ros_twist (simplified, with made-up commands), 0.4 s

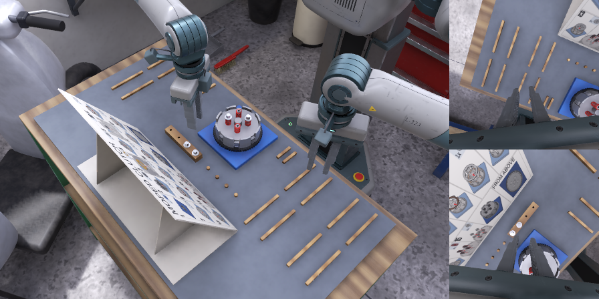R 590 -24 126, 0 -1 -100, -86 -50 0, 26. L 488 288 161, 0 0 -100, 50 -87 0, 24. Camera 976 531 909, -39 -45 -81, -75 66 -1

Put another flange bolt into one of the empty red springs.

right_twist: {linear: {x: 0.037, y: -0.014, z: -0.033}, angular: {x: 0.01, y: 0.01, z: 1.76}}
right_gripper: {position: 0.026}
left_twist: {linear: {x: 0.000, y: 0.000, z: 0.000}, angular: {x: 0.00, y: 0.00, z: 0.00}}
left_gripper: {position: 0.024}
